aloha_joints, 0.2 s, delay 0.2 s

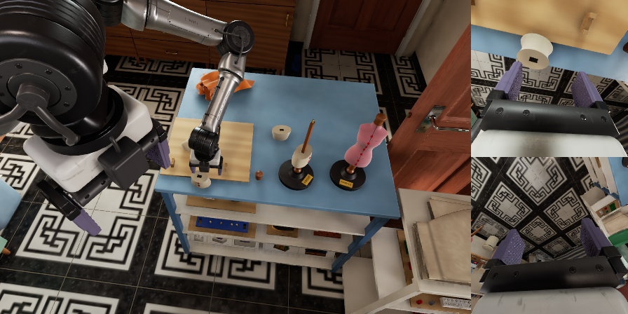R joints 113 20 -80 63 103 -115 48, 588 -136 729, 0 0 -100, 0 100 0, 94. L joints 60 45 -108 109 56 -67 19, 361 217 118, -5 5 -100, 84 54 -2, 82. Torso joints 589. Base. Camera 792 -199 1029, -34 46 -82, 80 60 1
[1.044, 0.781, -1.885, 1.906, 0.971, -1.166, 0.330, 0.87, 1.981, 0.347, -1.400, 1.102, 1.798, -2.013, 0.840, 1.00, 0.589, 0.000, 0.000, 0.000]

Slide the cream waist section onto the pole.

[1.038, 0.671, -1.931, 1.887, 0.973, -1.272, 0.285, 0.87, 1.981, 0.347, -1.400, 1.103, 1.798, -2.012, 0.841, 1.00, 0.589, 0.000, 0.000, 0.000]
